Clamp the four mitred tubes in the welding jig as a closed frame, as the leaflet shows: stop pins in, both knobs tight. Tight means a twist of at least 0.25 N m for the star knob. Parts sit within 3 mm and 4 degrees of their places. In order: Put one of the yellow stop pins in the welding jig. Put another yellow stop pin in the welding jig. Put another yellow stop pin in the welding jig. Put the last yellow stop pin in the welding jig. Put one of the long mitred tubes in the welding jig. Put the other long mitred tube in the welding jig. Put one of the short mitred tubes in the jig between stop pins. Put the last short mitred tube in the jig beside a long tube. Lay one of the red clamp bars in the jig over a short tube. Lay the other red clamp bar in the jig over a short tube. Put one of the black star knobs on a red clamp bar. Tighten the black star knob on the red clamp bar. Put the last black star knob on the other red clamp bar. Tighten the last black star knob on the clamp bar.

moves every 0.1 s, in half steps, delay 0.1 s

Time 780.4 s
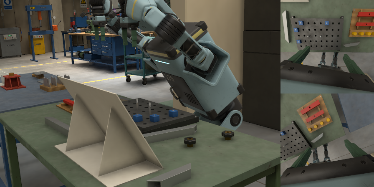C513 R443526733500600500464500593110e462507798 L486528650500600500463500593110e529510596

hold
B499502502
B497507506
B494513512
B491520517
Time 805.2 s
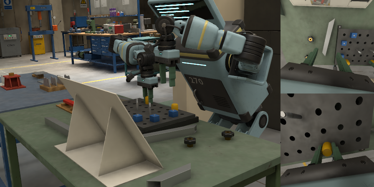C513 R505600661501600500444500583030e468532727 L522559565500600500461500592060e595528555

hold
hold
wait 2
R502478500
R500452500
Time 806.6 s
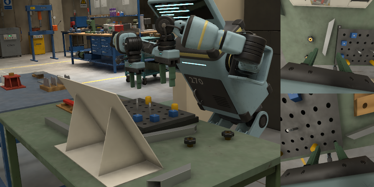C513 R489583673501600499444501583047e469529749 L522559565500600500461500592060e595528555

R426502561e515516566
R426502561
R426500559
R426500559
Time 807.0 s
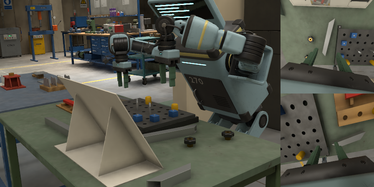C513 R474584685501600499444501583047e472533764 L522559565500600500461500592060e595528555

R424500559
R424502559
R427502556e513508528
R427502556
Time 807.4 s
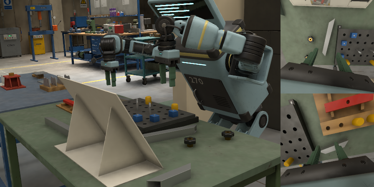C513 R456584699501600499444501583047e475538773 L522559565500600500461500592060e595528555

R427502556
R427506556
R427514556
R434522551
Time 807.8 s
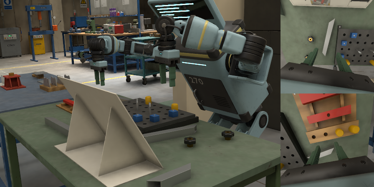C513 R440584711501600499444501583047e478540778 L522559565500600500461500592060e595528555

R457540532e500508502
R482552512
R494546501
R500534498
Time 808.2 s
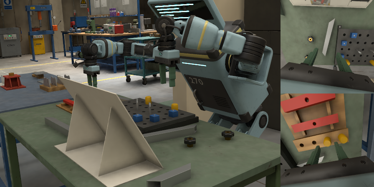C513 R430592719501600500444501583047e478542779 L522559565500600500461500592060e595529555

R500532498
R500532500
R500530500
R502524502
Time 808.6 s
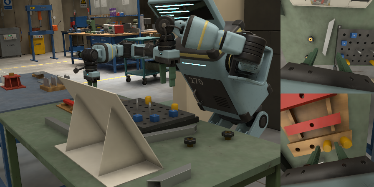C513 R430600719500600500444501583047e478544779 L522559565500600500461500592060e595529555

R500514500
R498508500
hold
R500502500
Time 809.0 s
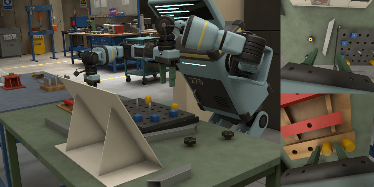C513 R430604719500600500444501583047e478546779 L522559565500600500461500592060e595529555

R500500500500500500460
R500500500500500500460
R500500500500500500460
R500500500500500500470
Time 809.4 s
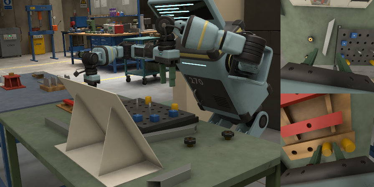C513 R430604719500600500444501583030e478546779 L522559565500600500461500592060e595529555

hold
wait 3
R500484500
R500470500
R500464500
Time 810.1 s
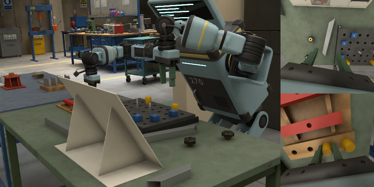C513 R430603719501600500444501583029e478545779 L522559565500600500461500592060e595529555

R502462502
R500456502e502482498
R500450500
R505434493
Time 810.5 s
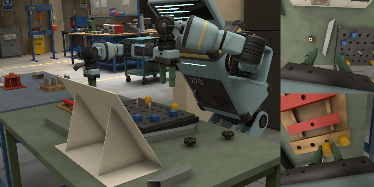C513 R430596719500600499444501583029e478543779 L522559565500600500461500592060e595529555

R513424483
R532444465
R552474450
R560492442e493486483
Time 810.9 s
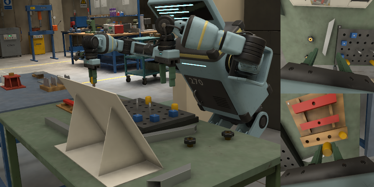C513 R433581715500600499444501583029e477539777 L522559565500600500461500592060e594529555

R564496439
R564498439
R566498439
R566498439e487484466
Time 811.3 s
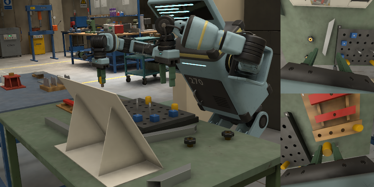C513 R447580702500600500444500583029e476537773 L522559565500600500461500592060e595529555

R568500438
R568500438
R566498439
R562498441e488478449
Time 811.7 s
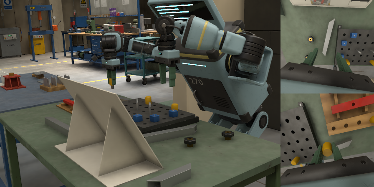C513 R462580689500600500444500583029e473534765 L522559565500600500461500592060e595529555

R562498440
R563498437
R564500439500500500500
R564508439
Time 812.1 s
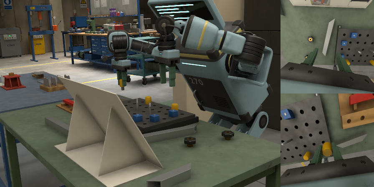C513 R475580676500600500444500583029e470530753 L522559565500600500461500592060e595529555

R559518444e496488436
R538536464
R518548486
R504544499
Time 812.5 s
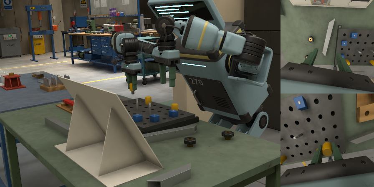C513 R487584665500600500444500583029e469528740 L522559565500600500461500592060e594529555

R498530500
R498514498
hold
hold
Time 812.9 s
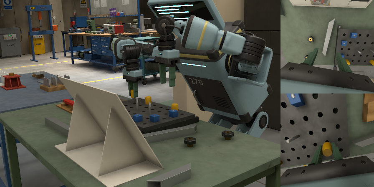C513 R487592664500600500444500583029e468532739 L522559565500600500461500592060e594529555

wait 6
R502504502
R502510502
R502512502
R500512502
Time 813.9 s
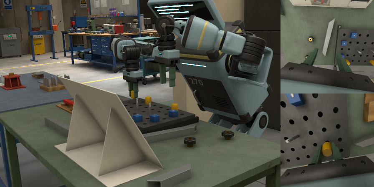C513 R488593665500600500444500583029e468532739 L522559565500600500461500592060e595529555

R500512500
R500512500
R502512500
R502514500
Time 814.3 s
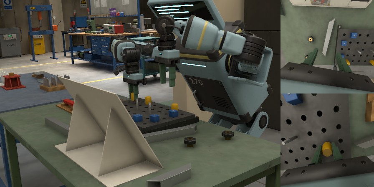C513 R488596665500600500444500583029e467534739 L522559565500600500461500592060e595529555

R500514500e500500498
R500512500
R500510500
R502512500
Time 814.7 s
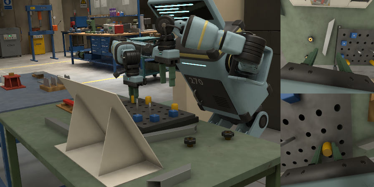C513 R488599665500600500444500583029e467534738 L522559565500600500461500592060e595529555

R500510500
R500510500
hold
hold
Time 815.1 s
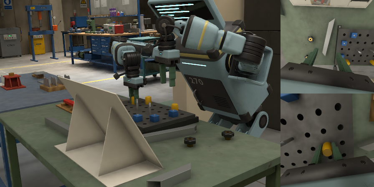C513 R488600665500600500444500583029e467535738 L522559565500600500461500592060e595529555

R500512500
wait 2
R500506502
R500500502
R500496502
R500494502
R502494500
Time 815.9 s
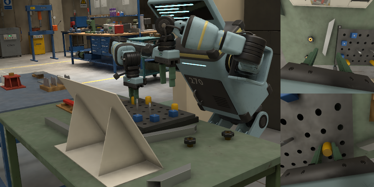C513 R488600665500600500444500583029e467535738 L522559565500600500461500592060e595529555

hold
R502496500
hold
hold
hold
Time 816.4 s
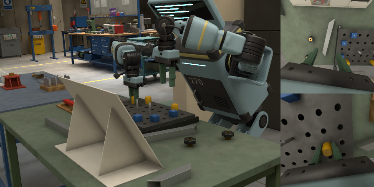C513 R488600665500600500444500583029e467535738 L522559565500600500461500592060e595529555

R500490502
R500482502
R502474502
R502472500
R502478500
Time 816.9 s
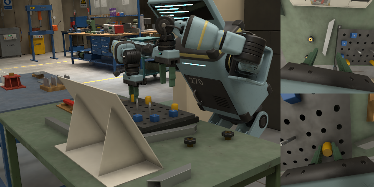C513 R488597665500600500444500583029e467534739 L522559565500600500461500592060e595529555

R500488500
R500500500
R500508500
R500514500
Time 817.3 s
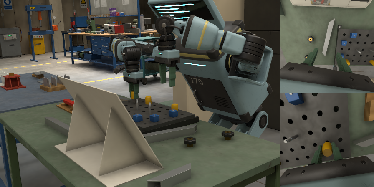C513 R488594665500600500444500583029e467533739 L522559565500600500461500592060e595529555

R500518500
R500520500e499504496
R502520500
R502516500
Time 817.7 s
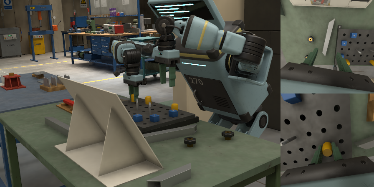C513 R488598665500600500444500583029e467534738 L522559565500600500461500592060e595529555

R502514500
R502514500
R500516500
R500518500
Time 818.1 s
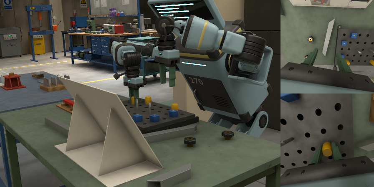C513 R488600665500600500444500583029e467535738 L522559565500600500461500592060e595529555

hold
hold
R502510500
R502504500
R502500500
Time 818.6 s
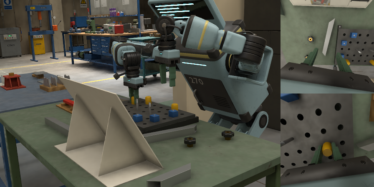C513 R488600665500600500444500583029e467535738 L522559565500600500461500592060e595529555

R502496502
hold
R502496500
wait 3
R502500500
R500502500
hold
hold
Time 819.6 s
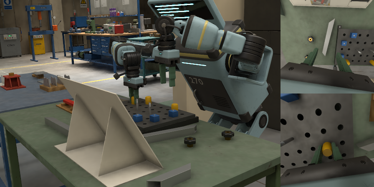C513 R488600665500600500444500583029e467535738 L522559565500600500461500592060e595529555

R500502500500500500517
hold
hold
hold
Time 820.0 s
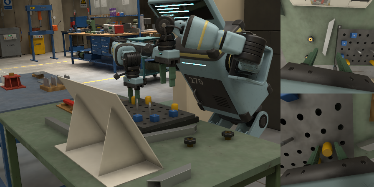C513 R488601665500600500444500583046e467536738 L522559565500600500461500592060e595529555

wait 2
R500478500
R500452500e507472503
R499428504
R492420514
